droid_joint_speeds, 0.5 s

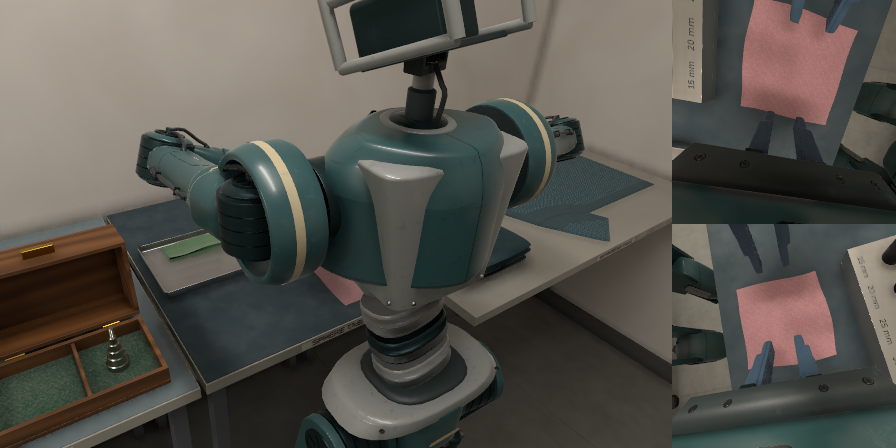R joints 57 73 -88 124 -90 47 -49, 319 -193 60, 0 53 -85, 100 1 1, 29. L joints 84 8 -109 106 -104 63 12, 324 -66 63, 0 -17 -98, -100 -1 0, 28. Torso joints 474. Base. Camera -458 453 718, 71 -48 -51, -54 -84 5

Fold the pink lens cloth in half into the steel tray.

[-0.09, 0.02, -0.03, -0.11, 0.04, -0.09, -0.17, 0.74, -0.10, -0.10, -0.05, -0.13, -0.08, -0.04, 0.01, 0.74, 0.000, 0.000, 0.000, 0.000]
